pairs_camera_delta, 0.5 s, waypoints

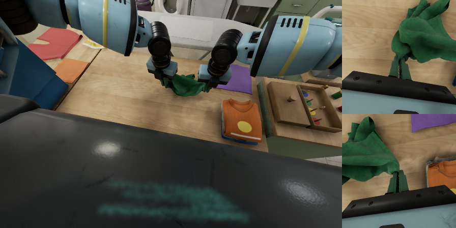R 162 -113 520, 1 36 93, 99 12 -6, 4. L -30 -146 537, 4 36 93, 93 33 -16, 5. Base. Head 11 63. Camera 1323, 0 -46 -89

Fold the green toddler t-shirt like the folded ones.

R: position x=+0 y=-15 z=-73 rotation rx=+2.5 ry=-0.5 rz=+1.5 grip=-4 | L: position x=-25 y=-17 z=-71 rotation rx=+2.0 ry=+0.3 rz=-4.3 grip=-3 | base forward=+0 left=+0 turn_left=+0.0 | head pan=+0.2 tilt=+0.0
